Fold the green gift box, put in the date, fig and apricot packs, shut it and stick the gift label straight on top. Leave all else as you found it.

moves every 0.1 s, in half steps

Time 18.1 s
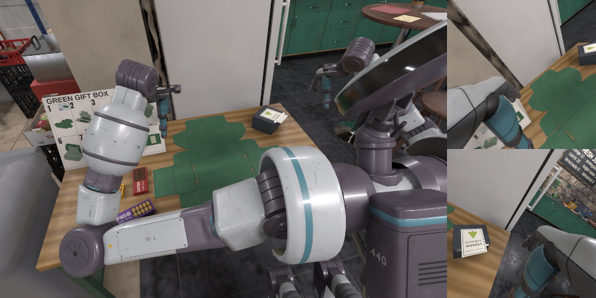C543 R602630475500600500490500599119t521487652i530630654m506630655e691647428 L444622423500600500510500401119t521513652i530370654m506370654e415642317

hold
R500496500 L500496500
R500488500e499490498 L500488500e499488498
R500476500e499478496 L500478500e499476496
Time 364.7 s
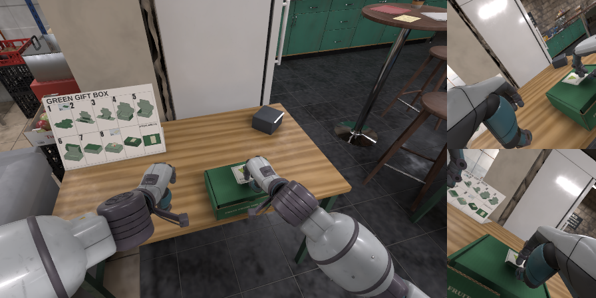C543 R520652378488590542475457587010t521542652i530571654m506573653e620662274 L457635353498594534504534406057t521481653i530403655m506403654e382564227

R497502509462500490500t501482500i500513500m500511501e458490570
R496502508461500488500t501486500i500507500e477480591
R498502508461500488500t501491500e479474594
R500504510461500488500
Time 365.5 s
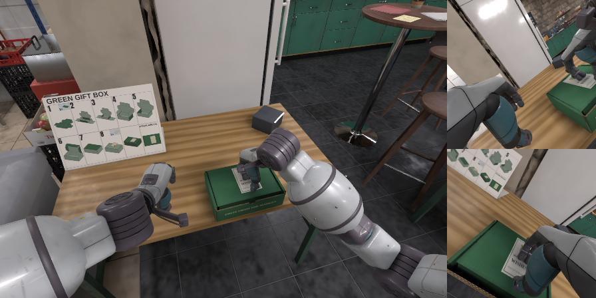C543 R519654379503600491472510596036t522527653i530583654m506584654e609653304 L457635353498594534504534406057t521481653i530403655m506403654e382564227

hold
Rt500503501i500500501
hold
R502504499t500497500i500504500m500504500
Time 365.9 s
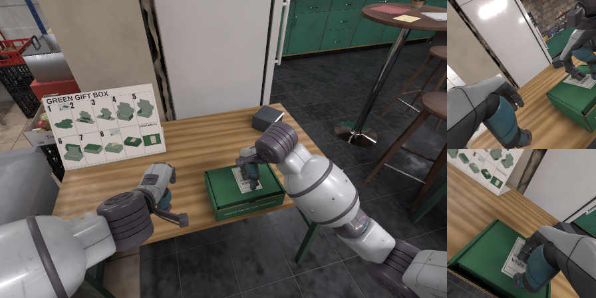C543 R519654379504599486472514595031t521532653i530584655m506584654e607653305 L457635353499594534504534406057t521481653i530403655m506403654e382564227

R502496499502500499500t500493500i500509500m500507500
R500488500506500501500t500490500i499514500m500510500e508496504
R498484511512500504500t500489500i499515500m500510500
R496488522519500507500t500489500i500510500m500511500
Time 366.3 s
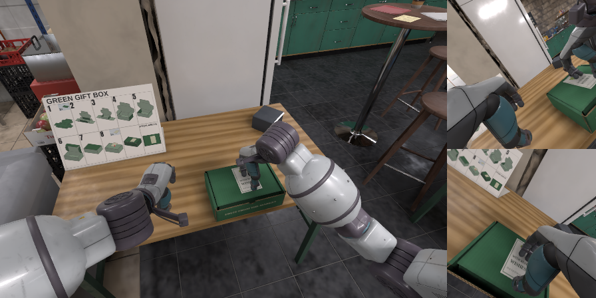C543 R519652380503599490472510595053t521522653i529597655m506594654e608652306 L457635353499594534504534406057t521481653i530403655m506403654e382564227

R495496528522500507500t500491500m500508500
R492502527523500506500
R493512519515500504500
R496520508
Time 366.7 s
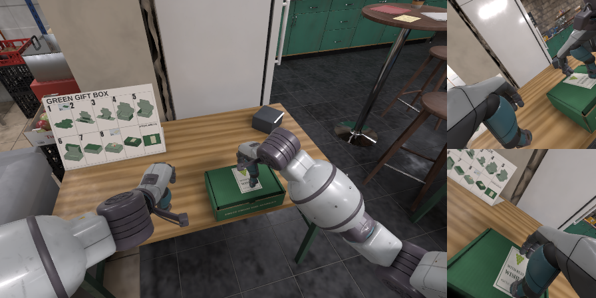C543 R518652386499600504472496596068t521514653i530602655m506602654e611653304 L457635353499594534504534406057t521481653i530403655m506403654e382564227

R499524503503502501500
R500522500
R500514500
R500514500
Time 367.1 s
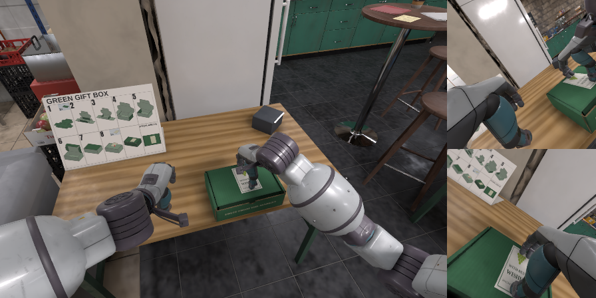C543 R517654386499600504473495596068t521514653i530602655m506602654e612653303 L457635353498594534504534406057t521481653i530403655m506403654e382564227

hold
Rt501500500
hold
hold
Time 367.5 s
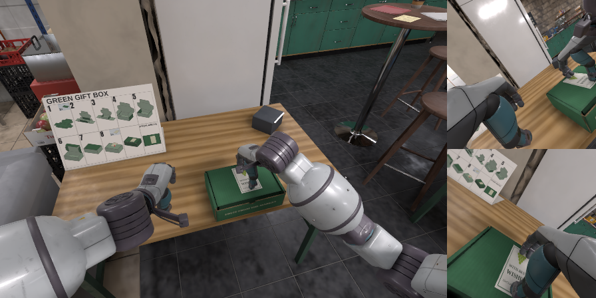C543 R517655386499600504473496596068t521514653i530602655m506602654e611653303 L457635353499594534504534406057t521481653i530403655m506403654e382564227

R502484499
R509458499503498501500
R534440501507494503500
R565446500507492503500e563488508
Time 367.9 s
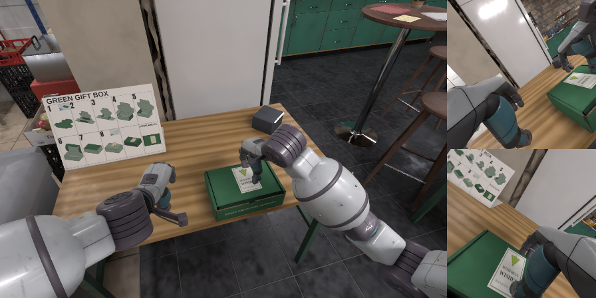C543 R522646386498600506470494595068t522514653i530602655m506602654e613652305 L456635353499594534504534406057t521481653i530403655m506403654e382564227

R589456500509490503500
R602464501509488503500
R608470502508486504500
R606470503509486506500
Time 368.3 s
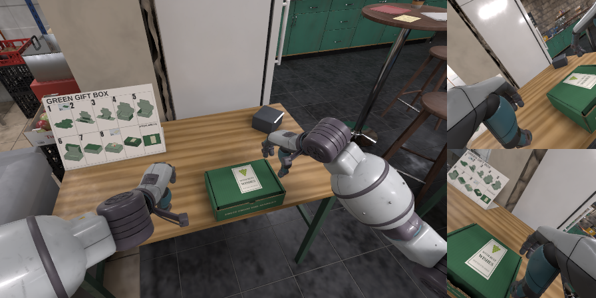C543 R542639387494599512462486592068t522514653i530602655m506602654e633650302 L457635353499594534503534406057t521481653i530403655m506403654e382564227

R608472502509486506500
R609472501509486503500
R610472503509486503500
R608472502508486504500
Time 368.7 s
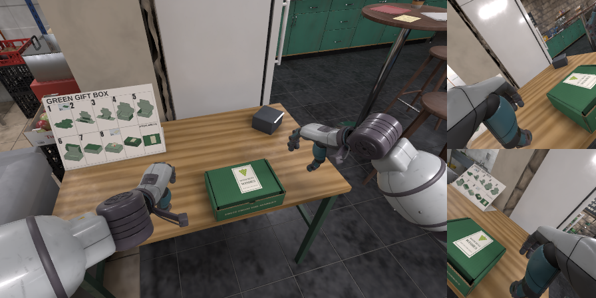C543 R564633387490598519453478586068t522514653i530602655m506602654e657643294 L457635353499594534503534406057t521481653i530403655m506403654e382564227

R595478501508488504500
R575482500507490503500
R543492500
hold
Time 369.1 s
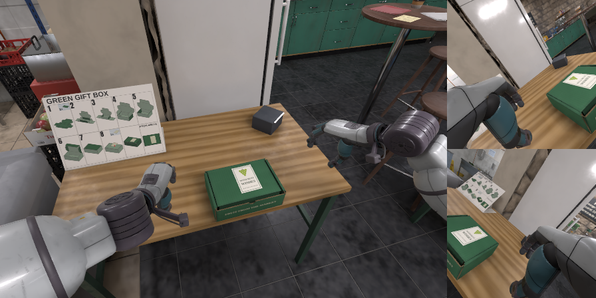C543 R577629387487597522449474582068t522514653i530602655m506602654e674635286 L457635353499594534504534406057t521481653i530403655m506403654e382564227

hold
hold
hold
hold
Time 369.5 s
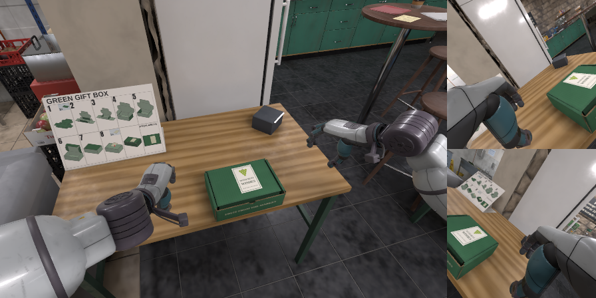C543 R577629388487597522449475582068t522514653i530602655m506602654e674635286 L457635353499594534504534406057t521481653i530403655m506403654e382564227

hold
R502502499
hold
hold
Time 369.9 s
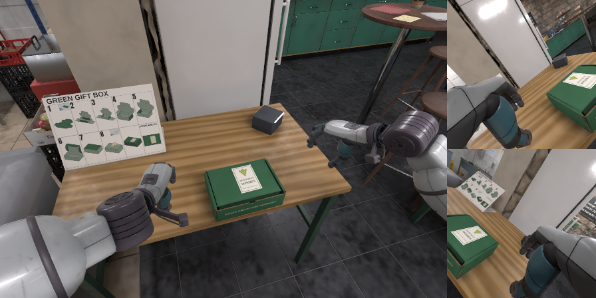C543 R577630387487597522449475582068t522514653i530602655m506602654e674635286 L457635353499594534504534406057t521481653i530403655m506403654e382564227

hold
hold
hold
hold
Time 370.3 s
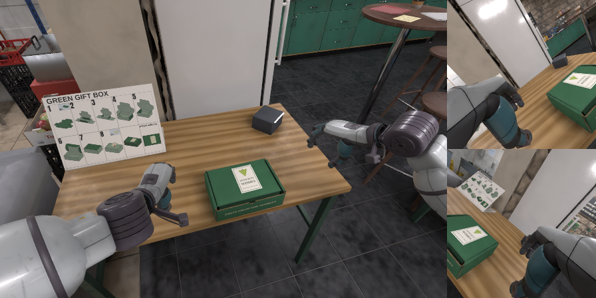C543 R577630387487597522449475582068t522514653i530602655m506602654e674635286 L457635353499594534504534406057t521481653i530403655m506403654e382564227

hold
hold
hold
hold
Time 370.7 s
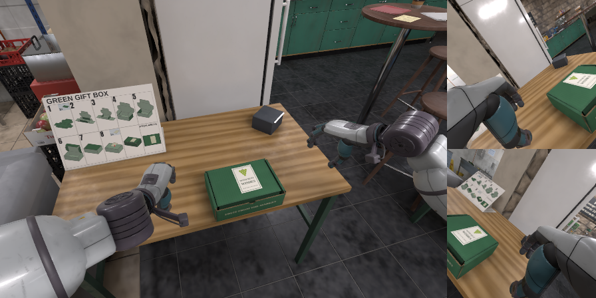C543 R577630387487597522449475582068t522514653i530602655m506602654e674635286 L457635353499594534504534406057t521481653i530403655m506403654e382564227

done
